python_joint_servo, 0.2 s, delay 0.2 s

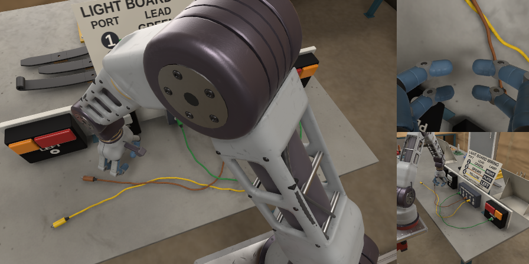R joints -38 31 110 0 37 -98, 696 321 53, 1 1 -100, -72 69 0, 22, tips 19 -19 131, 18 19 130, -18 19 130, -18 -19 131. Torso joints 405. Base. Camera 332 238 739, 48 -19 -86, -33 -94 2
arm.servo_j([-0.662, 0.549, 1.928, -0.004, 0.650, -1.709])
arm.gripper.move(0.022)
arm.move_thumb(0.019, -0.019, 0.131)
arm.move_index(0.018, 0.019, 0.130)
arm.move_middle(-0.018, 0.019, 0.130)
arm.move_ring(-0.018, -0.019, 0.131)
torso.move(0.405)
base.move(0.000, 0.000, 0.000)

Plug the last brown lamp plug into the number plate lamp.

arm.servo_j([-0.789, 0.668, 1.789, 0.016, 0.670, -1.902])
arm.move_middle(-0.018, 0.020, 0.130)
arm.move_ring(-0.018, -0.020, 0.131)
